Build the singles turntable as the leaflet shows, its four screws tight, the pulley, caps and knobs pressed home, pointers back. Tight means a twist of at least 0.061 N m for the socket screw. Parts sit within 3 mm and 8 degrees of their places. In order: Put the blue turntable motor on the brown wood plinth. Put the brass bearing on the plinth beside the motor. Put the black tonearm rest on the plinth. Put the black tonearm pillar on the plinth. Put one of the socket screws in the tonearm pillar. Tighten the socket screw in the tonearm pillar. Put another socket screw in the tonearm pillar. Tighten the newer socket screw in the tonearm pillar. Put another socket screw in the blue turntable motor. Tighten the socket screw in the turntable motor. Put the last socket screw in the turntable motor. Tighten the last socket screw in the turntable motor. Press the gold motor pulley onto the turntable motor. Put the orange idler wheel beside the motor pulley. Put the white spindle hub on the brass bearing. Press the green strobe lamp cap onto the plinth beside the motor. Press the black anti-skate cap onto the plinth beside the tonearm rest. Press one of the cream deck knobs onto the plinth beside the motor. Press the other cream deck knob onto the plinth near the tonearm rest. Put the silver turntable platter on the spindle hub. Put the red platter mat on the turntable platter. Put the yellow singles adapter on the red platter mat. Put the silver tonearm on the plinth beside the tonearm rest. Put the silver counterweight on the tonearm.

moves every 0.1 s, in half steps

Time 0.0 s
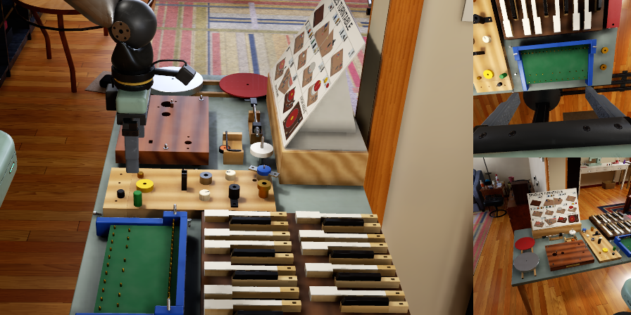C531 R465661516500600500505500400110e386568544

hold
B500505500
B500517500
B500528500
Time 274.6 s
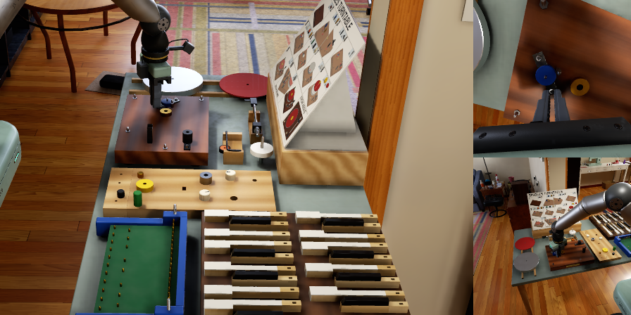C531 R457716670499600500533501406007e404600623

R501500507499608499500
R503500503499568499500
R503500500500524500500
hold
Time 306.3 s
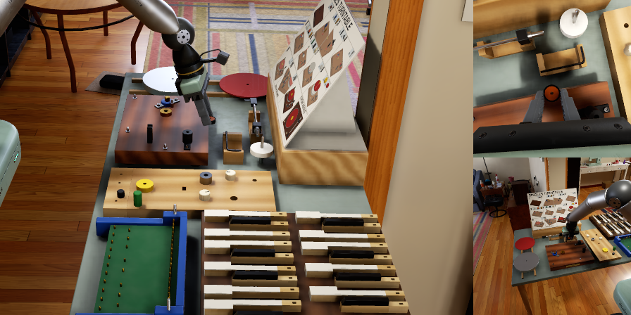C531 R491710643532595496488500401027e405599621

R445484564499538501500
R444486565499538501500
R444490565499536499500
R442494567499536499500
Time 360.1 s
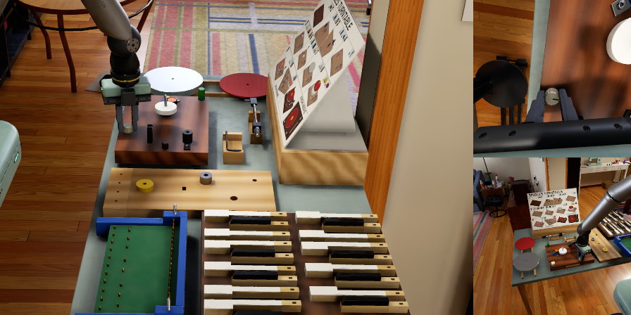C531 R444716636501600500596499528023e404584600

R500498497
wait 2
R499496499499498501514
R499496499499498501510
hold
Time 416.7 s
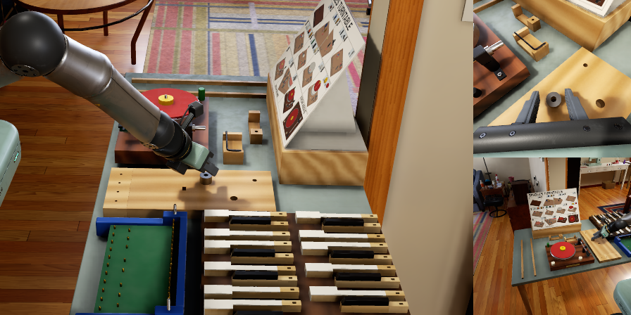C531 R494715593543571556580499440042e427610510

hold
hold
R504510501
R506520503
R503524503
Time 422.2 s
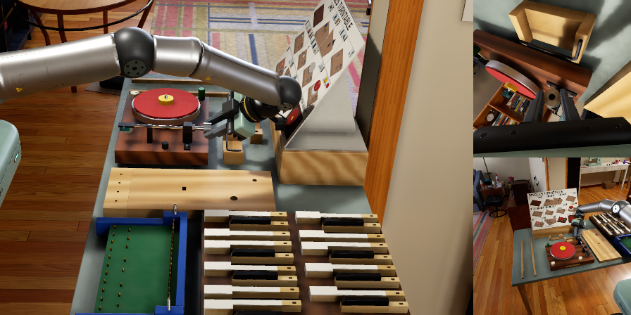C531 R492709626428561532504551414026e456639577

R473500499
R480500500
R489500500
hold
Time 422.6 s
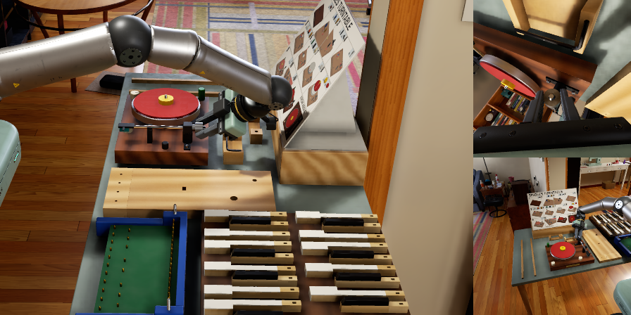C531 R487709626428561532504551414026e454634575

hold
R499500499500502500515
R499500499500502500514
R500500500500500500500
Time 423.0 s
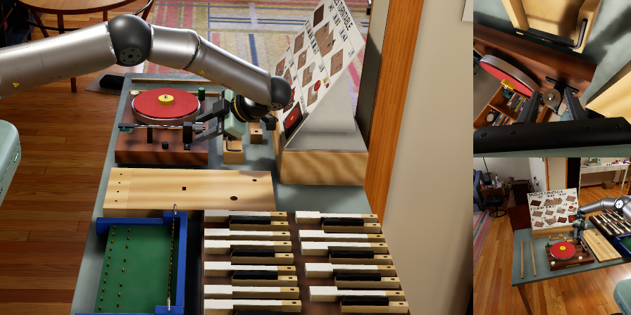C531 R487709626428561533503551414041e454633575

hold
R500498500
R499476501
R499452501
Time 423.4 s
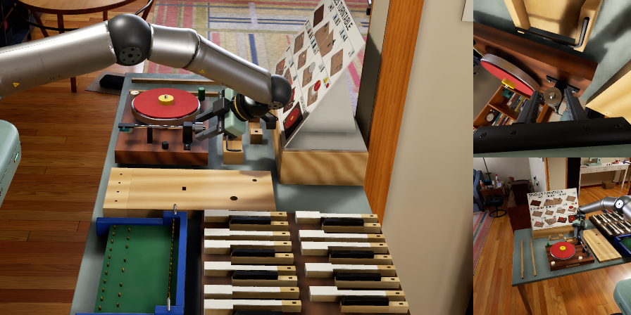C531 R487707626428561533504551414040e454632575

R494430503497500492500
R489418509493500484500
R473422519490500476500
R461436526487500470500
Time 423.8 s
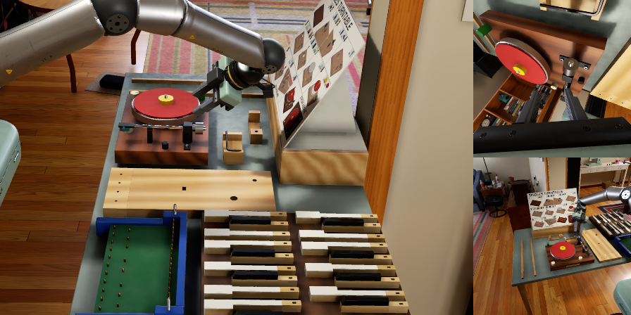C531 R484691628435570530509546412040e446615575

R454444530487500470500
R455456529487500473500
R468478521490500482500
R477496514494500489500
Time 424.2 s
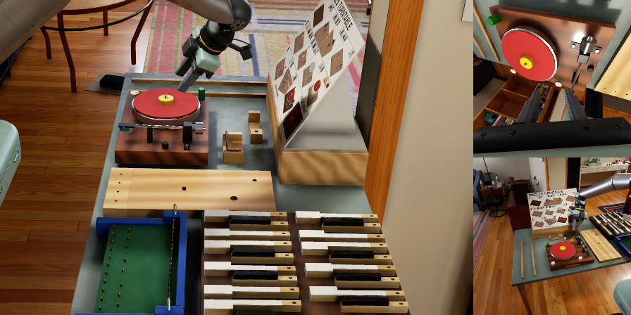C531 R475681634450584523517535408040e432596578

R492506506
R499506501499500499500
R500504500
hold
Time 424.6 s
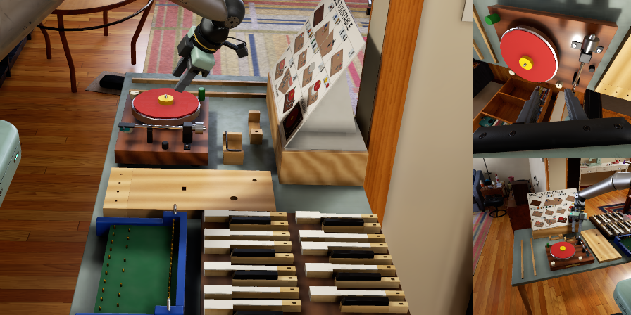C531 R473683635452585522518533407040e431595579

hold
hold
hold
hold
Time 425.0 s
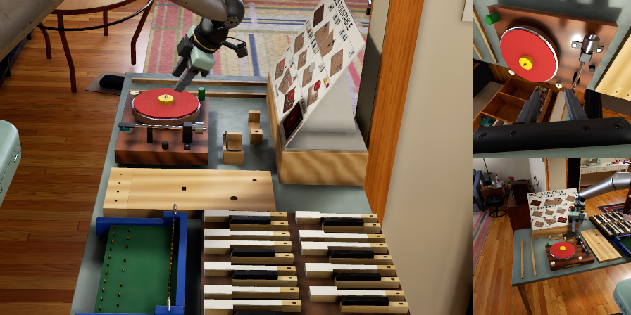C531 R473683635452585522518533407040e431595579

hold
hold
hold
hold
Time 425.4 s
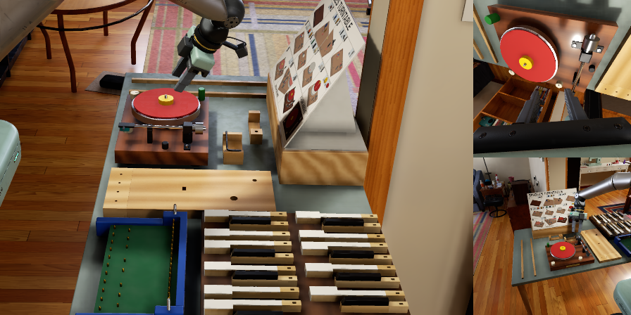C531 R473683635452585522518533407040e431595579

done
